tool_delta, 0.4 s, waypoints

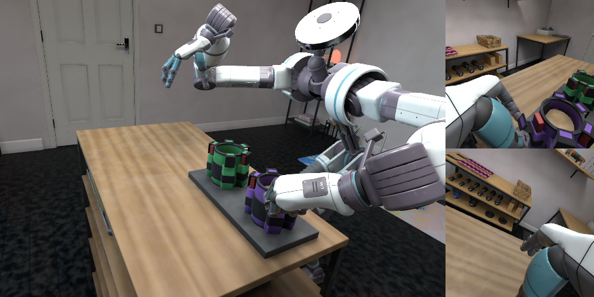R -109 204 1058, 0 100 0, -94 0 -33, 119, tips 21 -13 152, 30 130 154, 6 130 155. L 165 345 515, -1 82 57, 100 0 1, 10, tips 22 -38 153, 23 -81 155, 9 -56 79. Camera 463, 4 39 92, 100 -10 0

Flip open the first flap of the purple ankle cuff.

R500500500 L500500501500500500501t500501500i500499500m500500500
